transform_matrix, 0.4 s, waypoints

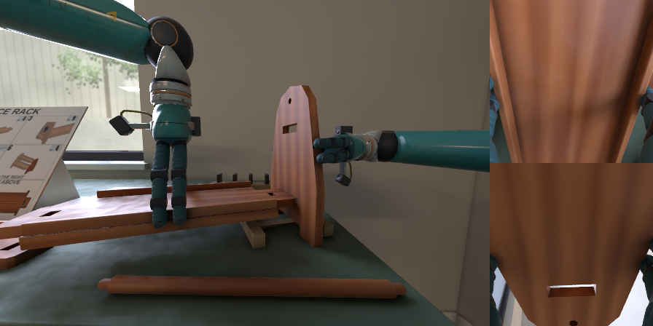R 485 -161 152, -11 99 -3, -99 -11 0, 126, tips 0 -81 142, 12 79 143, -12 75 146. L 463 58 74, 2 -1 -100, 99 11 2, 126, tips 0 76 145, 12 -78 144, -12 -78 144. Base. Head -9 6. Camera 179 -14 158, 98 -15 -10, -15 -99 0
right matrix: 0.006 -0.994 -0.112 0.485 -0.029 -0.113 0.993 -0.161 -1.000 -0.003 -0.030 0.152; gripper: 0.126; thumb: 0.000 -0.081 0.142; index: 0.012 0.079 0.143; middle: -0.012 0.075 0.146
left matrix: -0.114 0.993 0.019 0.463 0.993 0.114 -0.012 0.058 -0.014 0.017 -1.000 0.074; gripper: 0.126; thumb: 0.000 0.076 0.145; index: 0.012 -0.078 0.144; middle: -0.012 -0.078 0.144
base: 0.000 0.000 0.000
head: -0.150 0.100

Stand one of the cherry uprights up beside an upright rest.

right matrix: 0.012 -0.994 -0.112 0.484 -0.029 -0.113 0.993 -0.161 -1.000 -0.008 -0.030 0.152; thumb: 0.000 -0.052 0.150; index: 0.012 0.060 0.149; middle: -0.012 0.051 0.152
left matrix: -0.113 0.993 0.019 0.464 0.993 0.114 -0.012 0.053 -0.014 0.018 -1.000 0.075; gripper: 0.122; thumb: 0.000 0.046 0.151; index: 0.012 -0.062 0.150; middle: -0.012 -0.050 0.152
